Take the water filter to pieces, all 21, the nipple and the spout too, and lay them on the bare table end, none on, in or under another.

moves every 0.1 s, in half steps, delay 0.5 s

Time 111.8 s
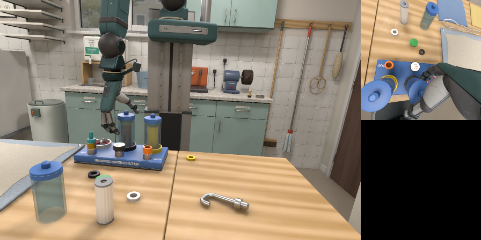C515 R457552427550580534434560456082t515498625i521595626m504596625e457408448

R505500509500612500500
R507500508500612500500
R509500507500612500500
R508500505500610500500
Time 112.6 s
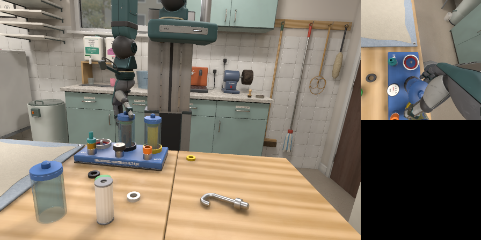C515 R457552427526580446465560572082t515498625i521595626m504596625e461405447

hold
hold
Rt500510500i500489500m500488500
hold
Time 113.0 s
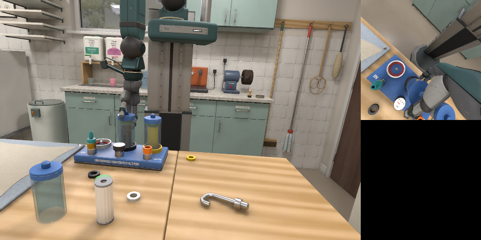C515 R457552427493580440509560579082t515498625i521595626m504596625e465405446

Rt500509500i500490500m500488500
Rt500497500i500501500m501500500
Rt500503500i500498500m501499499
Rt500509500i500495500m501497499
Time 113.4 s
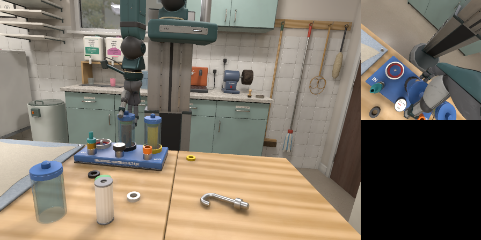C515 R457552428493580440509560579077t515500625i521592626m504593626e465405446

Rt500507500i500496500
Rt500507500i500494500m500495500
R499500498500486500500t500508500i500493500m500494500
R497500497500462500500t500509500i500492500
R492498496500434500500t499510500i500491500m500493499
R490498495498406501500t499511500
R491500493498390501500
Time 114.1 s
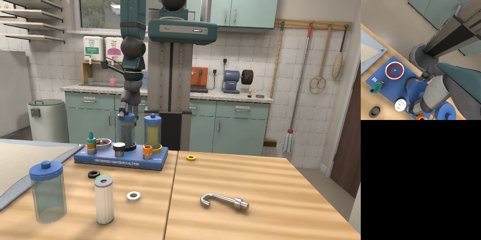C515 R457552428493580440509560579067t516506625i521587626m504588625e465405446

R493500492500388500500
R495500491500388500500
R498500490498388501500
R500500489498386501500
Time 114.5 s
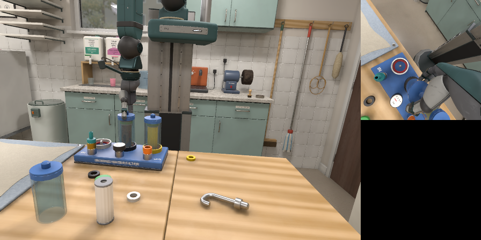C515 R457552427521580444472560575066t516506625i521587626m504588625e461405447

R503500490500386500500
R505500492500388500500
R508500493500388500500
R509500495500388500500t498511500i499491500
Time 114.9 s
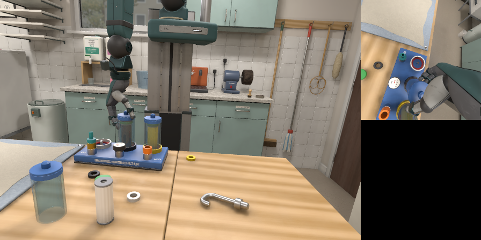C515 R457552427557580479425560528066t516506625i521587626m504588625e456406449

R512500498500388500500
R513500500500386500500
R511500502502386499500
R512500504502388499500
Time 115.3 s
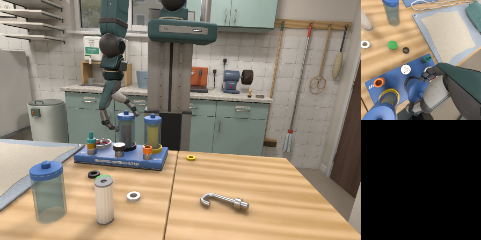C515 R457552426553580529430560462066t517506625i522587626m504587625e457408448

R511500507502388499500
R508500510502396499500
R506500511502412499500
R503500508502440499500t497511500
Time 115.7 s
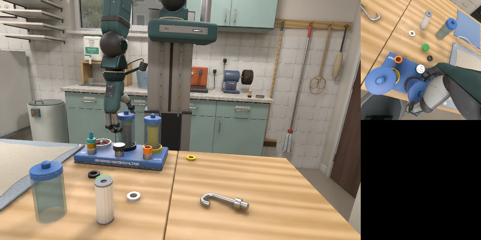C515 R458552426512580558483560422066t516506625i521587626m504587625e461409446

R500500506502472499500
hold
hold
R497500503t498507500i500493500m501494500
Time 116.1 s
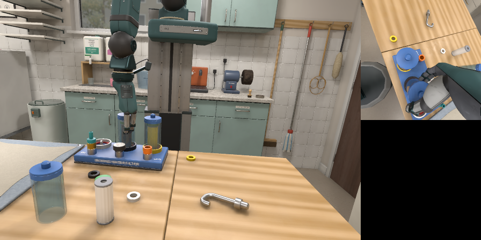C515 R458551426468580550542560432066t517507625i521587626m504588625e466408444

R497498503t499503500i500498500m500498500
R497500503t500499500i500501500m500501500
R497502503502506499500t500497500i500503500m500503500
R496502501502528499500t500494500i500504500m500505500
R496502500500554500500t499493500i499506500m500507500
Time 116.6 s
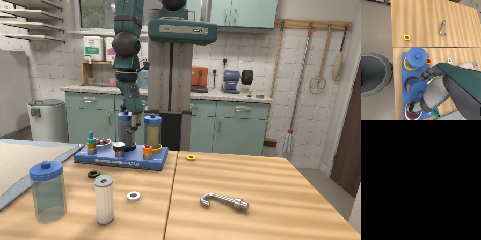C515 R458551427462580546551560438066t516507625i521588626m504588625e467408444

R492500496500582500500i499505500m500506500
R490500497500602500500t500497499i499504500m500502500
R489500500500612500500i500501500
R490500502500612500500i500499500m500499500
R490500502500612500500
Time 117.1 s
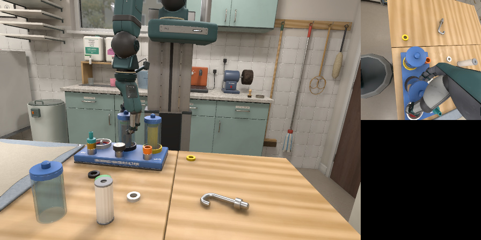C515 R458551427469580552541560432075t516503625i522593625m504593625e466409445

R491500503500612500500
R492500507500612500500
R495498508500612500500
R497498510500612500500
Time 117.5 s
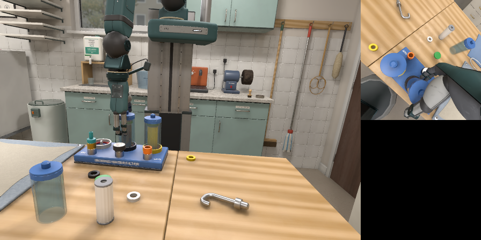C515 R458552427514580559482560422083t515499624i521597625m504596625e460409446

R497500510500612500500
R500502511500612500500
R502500510500612500500
R503500509500612500500
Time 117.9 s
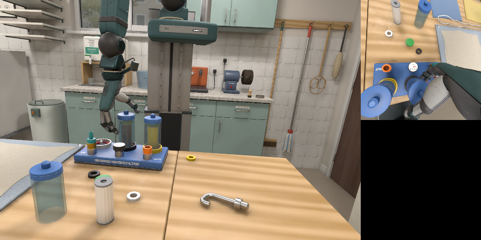C515 R457552427553580528429560463083t516498624i521596625m504596625e457407448

R507500508500614500500
R509500507500614500500
R508500505500610500500
R508500504500596500500
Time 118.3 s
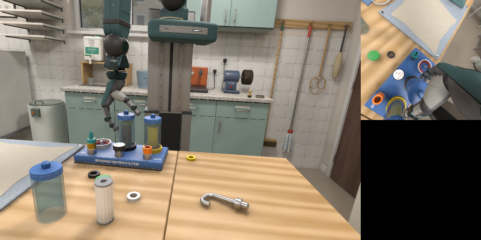C515 R457552427556580478426560529083t516498624i521596625m504596625e457405449

R507500502500576500500
R503500501500542500500
R500500500500514500500
hold
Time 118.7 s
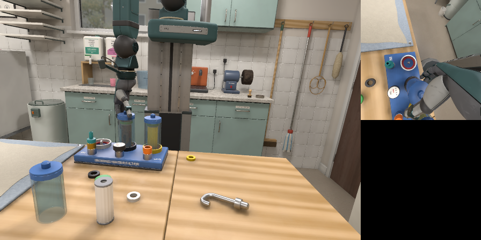C515 R457551427520580443473560575083t516498624i521596625m504596625e462405447

hold
Rt500507500i500494500m500494500
Rt500513500i500488500m500488500
Rt499513500i500488500m500488500
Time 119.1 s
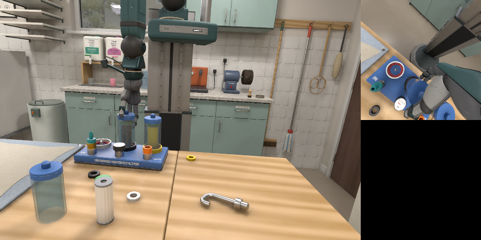C515 R457551428493580440509560579083t516498624i521596625m504596625e465405446

Rt499500500i500501500m500501500
Rt500505500i500499500m500501499
Rt500508500i500496500m500499499
R500500500500496500500t501509500i500494500
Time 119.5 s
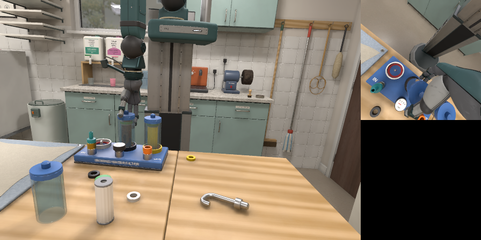C515 R457551428493580440510560579071t516504624i521590625m504590625e465405446

R497500499500474500500t501512500i500492500m500494500
R496500500500446500500t500513500i500491500
R493500498500418500500t500514499i500490500m501494500
R490500495500398500500i500490500
R491500493500390500500t499514499
R493500492498388501500
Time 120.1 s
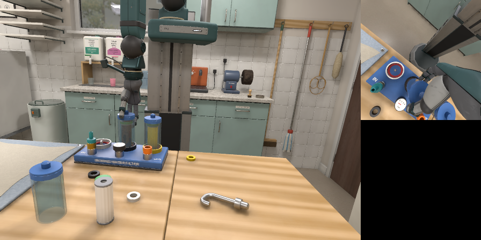C515 R457551427495580440507560580068t516507624i521589625m504589625e464405446

R497500491498386501500
R498500490498386501500
R500500489498388501500
R503500490500388500500
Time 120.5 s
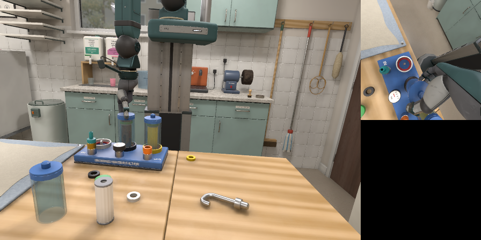C515 R457551427533580450457560568066t516507624i521588625m504588625e459405448

R505500492500386500500
R508500493500386500500
R509500495500388500500
R510500498500388500500
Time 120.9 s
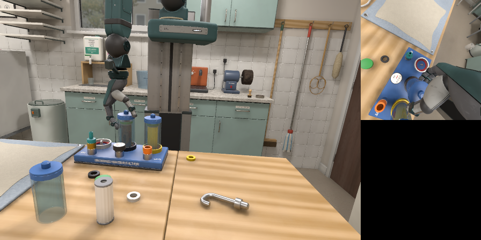C515 R457551427560580492421560511066t516507624i521589625m504589625e456406449

R511500500502388499500
R511500502502388499500
R512500504502388499500
R511500507502390499500
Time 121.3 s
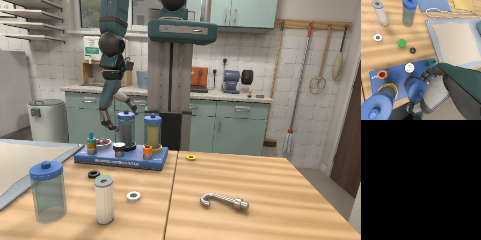C515 R457551426545580540440560447066t516507624i521589625m504589625e458408447

R507500508502404499500
R505500509502424499500
R502500506502456499500
hold
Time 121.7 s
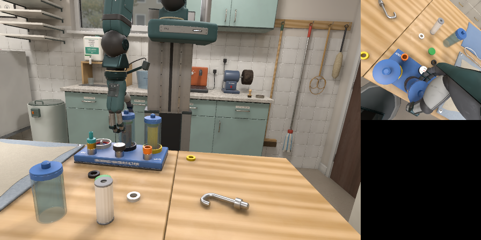C515 R458551426500580560500560420066t517507624i521589625m504589625e463408445

hold
hold
Rt499507500i500495500m500497500
Rt500501500i500500501m500500501
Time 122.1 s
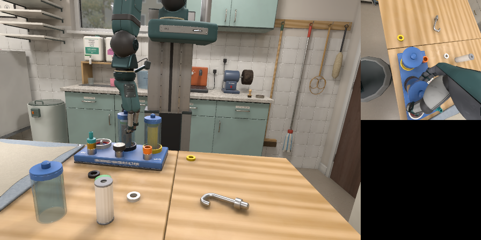C515 R458551427463580547549560436066t516508624i521589625m504589625e467408445

Rt500498500i500502500m500502500
R499502503502506499500t500496500i500503500m500504500
R496502501502526499500t500490500i500507500m500508500
R495500498500554500500t499492500i500507500m500508500
R492500496500582500500i500503500m500504500
R490500497500602500500t499499500i500498500m500498500
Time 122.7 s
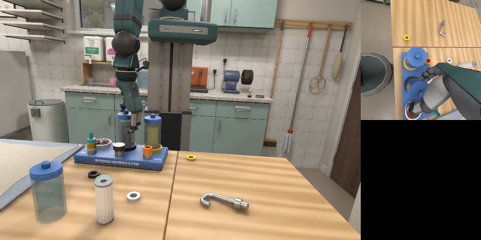C515 R458551427462580546550560438069t516507624i521591625m504591625e467408445

R489500498500610500500
R489500500500612500500
R491500503500612500500
R491498505500612500500
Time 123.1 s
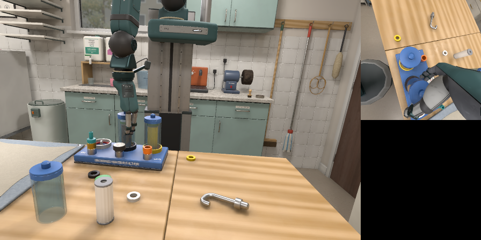C515 R458551427482580558524560424085t516498624i521598625m504599625e465408445

R493498505500612500500
R494500507500612500500
R495502510500612500500
R498500511498612501500
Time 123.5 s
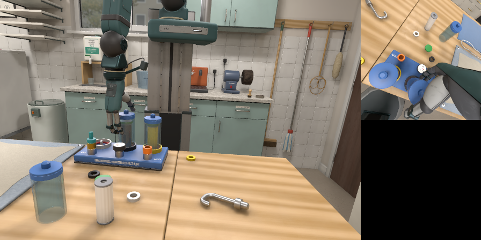C515 R457551427532580552458561432083t515498624i521595625m504596625e459408447

R500500511500612500500
R502500510500612500500
R505500509500612500500
R507500508500612500500
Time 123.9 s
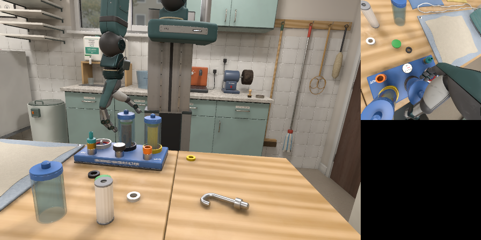C515 R457551427560580510421560487083t515498624i521595625m504596625e456406449

R509500507500612500500
R508500505500610500500
R508500504500596500500
R507500502502576499500
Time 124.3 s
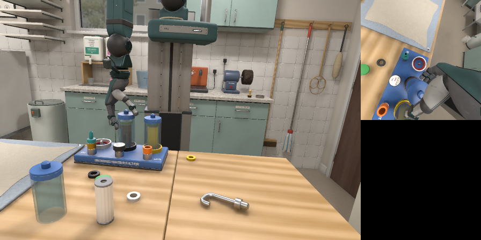C515 R457551427546580461439560551083t515498624i521595625m504596625e458405448

R503500501502544499500
hold
R500500500500502500500
hold
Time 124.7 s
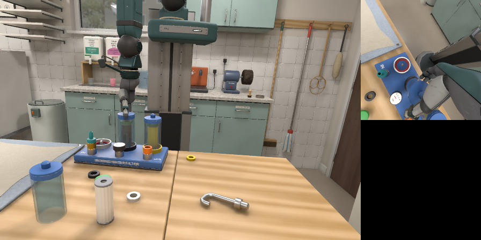C515 R457551427504580440494561579083t515498624i521595625m504596625e463404447

R500500500
Rt500506500i500494500m500494500
Rt500512500i500488500m500488500
Rt500512500i500488500m500488500
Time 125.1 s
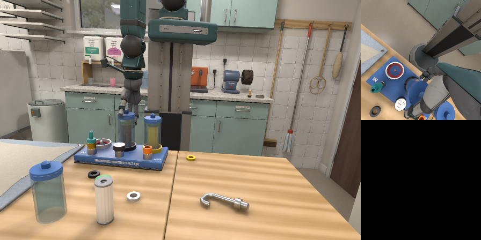C515 R457551428493580440510560579083t515498624i521595625m504596625e465404446

Rt500503500i500501500m500498500
Rt500503500i500499500
Rt500507500i500496500
R500500500500496500500t500508500i500494500m500498499
R497500499500474500500t500511500i499492500m500494499
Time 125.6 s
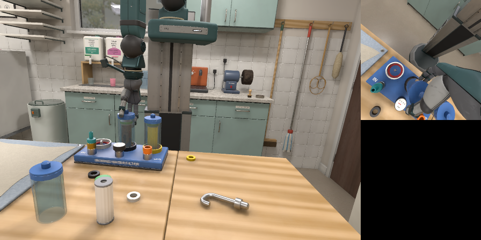C515 R457551428493580441510560580068t515505624i521589625m504588626e465404446

R495500498500448500500t500512500i499491500
R492500496498418501500t500513500i500490500m500494500
R490500495498398501500
R492500495498390501500t499513500i500490500
R495500491498386501500
R497500491500386500500
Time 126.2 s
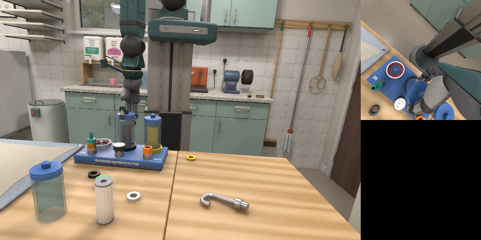C515 R457551427501580440499560580066t516507624i521587625m504588625e463404447

R498500490500388500500
R501500491498388501500t498513499
R504500492498386501500
R505500492500386500500
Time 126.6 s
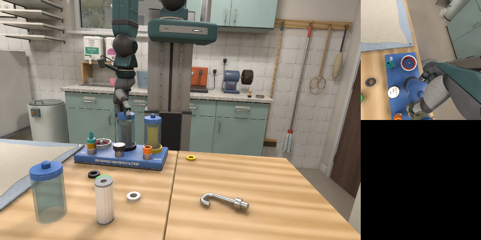C515 R457551427543580458444560557065t516507625i521587625m504588625e458404449

R508500493500388500500
R511500496500388500500
R512500498500386500500
R511500500502388499500
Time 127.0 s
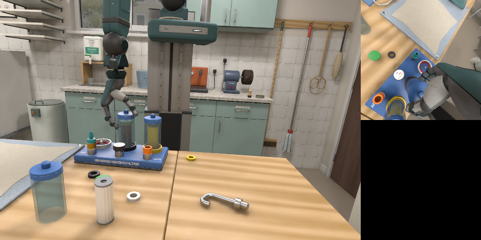C515 R457551426560580504420560494065t516507625i521587625m504588625e456406449

R511500502502388499500t497513499m501494499
R511502507502386499500
R510502509502390499500
R508500510502404499500
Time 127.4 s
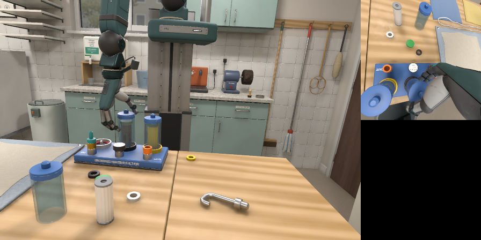C515 R457551426536580548452560435065t516507625i521587625m504588625e459407447

R507502508502424499500
R502502506502458499500
R500502504504486499500
hold
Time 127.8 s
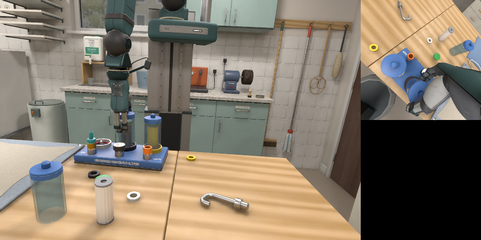C515 R458550426487580558517559421065t515507624i522587625m504588625e465408445

R500502504502500499500
Rt501513500
hold
Rt501510500i499493500m500495500
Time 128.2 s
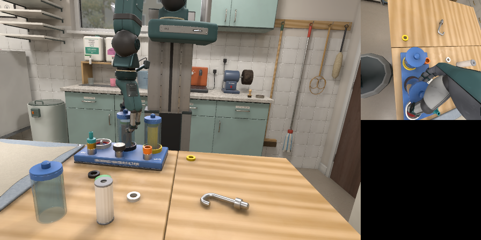C515 R458550427462580546550560437065t514507624i522587625m504588625e467407445

Rt500503500i500498500m500498500
R497500503502504499500t500499500i500501500m500501500
R496496501496518501500t499497500i500503500m500503500
R496494501488534502500t500495500i500505500m500505500
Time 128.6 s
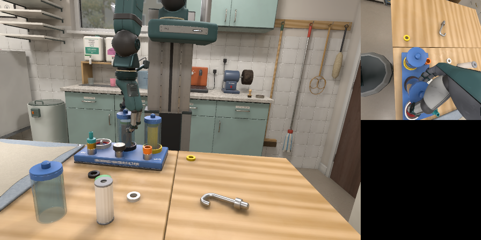C515 R458550427462580546551560438065t514507624i522587625m504588625e467407445

R496488501474548503500t500491500i500508500m500508500
R494482500455558504500t501494500i499505500m500504500
R493484505441560503500
R495488510435560498500
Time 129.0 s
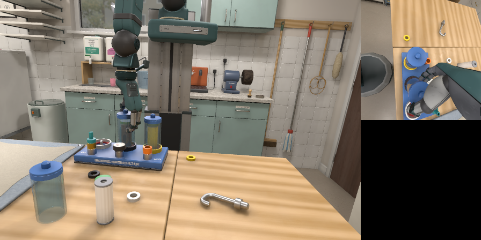C515 R458550427464581547547559434069t514505625i522589625m504590625e467407445

R498494511442558492500t501500500
R497500510451554484500
R498504505468544482500
R499504503485532482500
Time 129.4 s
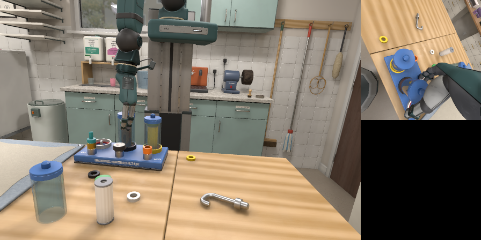C515 R457548426479592532513535407083t514498625i521596625m504596625e464401448

R498502501494518489500
hold
hold
Rt500505500i500494500m500494500
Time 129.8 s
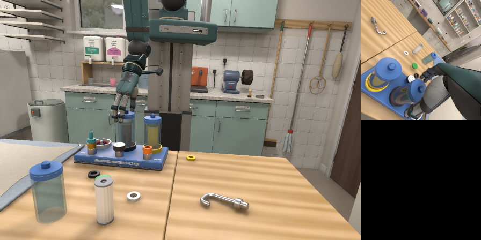C515 R458547427495600502475501403082t515498625i521596625m504596625e461406447

Rt500511500i500488500m500488500
Rt500511500i500488500m500488500
Rt500510500i500488500m500488500
Rt500509500i500495500m500495500
Rt500502500i500495500m500495500
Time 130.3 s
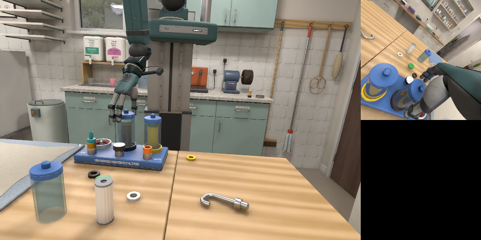C515 R458547427500600500467500405082t515498625i521596625m504595625e460407447

Rt500498500i500499500m499500500
Rt500503500i500496500m500498500
Rt501510499i500494499m500497499
Rt501513499i500492499
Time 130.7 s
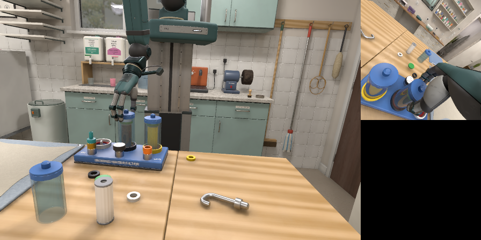C515 R458547427500600500468500405054t515511625i521581625m504580625e460407447

Ri500492499
R500498500t500513499i500489499m500494500
R498494501
R499490503t501513498
R499490503m500496499
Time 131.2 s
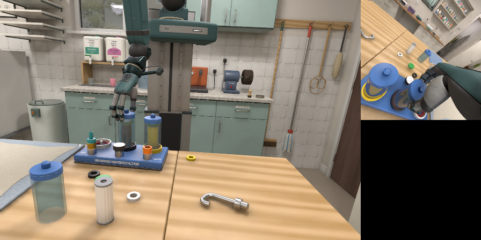C515 R458547427500600500468500405050t515513625i521579625m504578625e460407447

R500494500t501513499i499491499
Rt501512499i499492499m500497499
R499498498t501511499
Ri500493499
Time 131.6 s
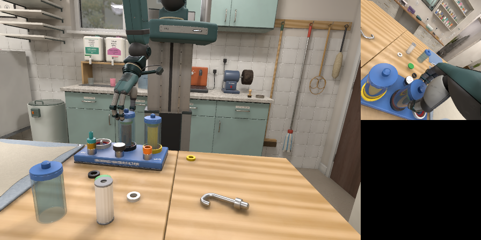C515 R457546427499600500468500405049t515513625i521577626m504577626e460406447

hold
Rt500511499
R500488500
R501468502
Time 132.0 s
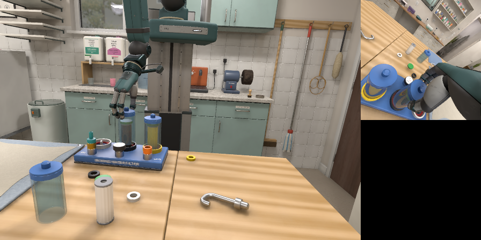C515 R457546427499600500468500405050t515512625i521577626m504577625e460405447

R501450502
R500438500
R500432500
R500432500
R504436492
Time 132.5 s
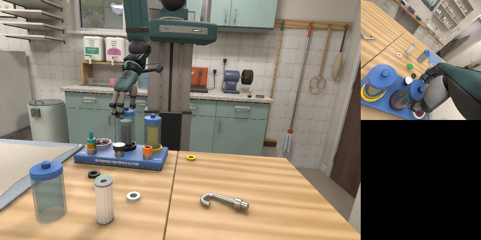C515 R457544427499600500468500405050t515512625i521578626m504577625e461402449

R508444480502496499500
R514462458502492499500
R526484426500488500500
R534502407500486500500
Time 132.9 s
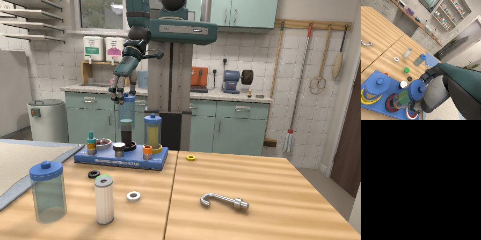C515 R457530427499600500468500405050t515512625i521578626m504577625e463387456

R537516399500486500500
R537524399500486500500
R538528401500488500500
R537532403497490499500
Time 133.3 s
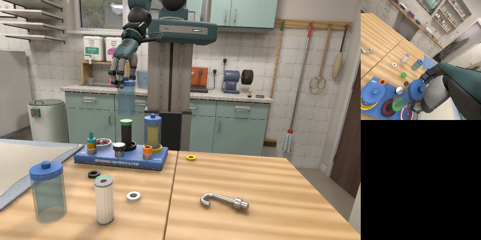C515 R460520421500600500471500404050t515512625i521578626m504577625e469380459

R537536403497490499500
R537540403498490501500
R536542406498492501500
R534546408498492501500
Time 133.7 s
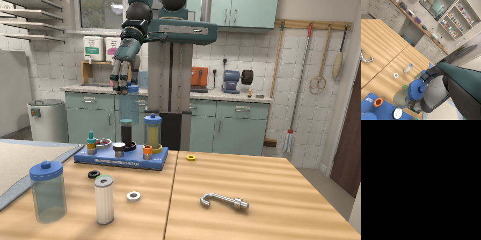C515 R467524399500600501482501402050t515512625i521578626m504577625e474388452

R533548409498492501500
R531554412497494499500
R530560414497494499500
R525564429
